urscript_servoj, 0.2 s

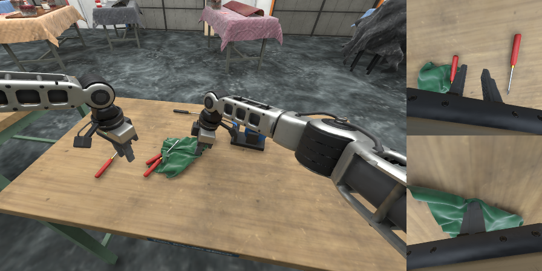R joints 73 -1 -84 43 89 -73 -53, 538 42 866, -6 28 -96, -100 -6 4, 0. L joints 102 50 -117 101 95 -71 19, 448 249 937, 0 0 -100, 48 88 0, 28. Torso joints 448. Base. Camera 122 4 1327, 73 3 -68, 5 -100 0
servoj([1.2674, -0.0112, -1.4733, 0.7506, 1.5473, -1.2718, -0.9165]) # right
rq_move(255) # right
servoj([1.7871, 0.8758, -2.0479, 1.7590, 1.6572, -1.2398, 0.3373]) # left
rq_move(191) # left
set_torso([0.448])
set_base([0.000, 0.000, 0.0000])

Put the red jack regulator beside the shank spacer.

servoj([1.2584, -0.0198, -1.4768, 0.7296, 1.5462, -1.2690, -0.9271]) # right
rq_move(254) # right
servoj([1.7835, 0.8622, -2.0411, 1.7594, 1.6576, -1.2417, 0.3168]) # left
set_base([0.000, 0.000, -0.0001])
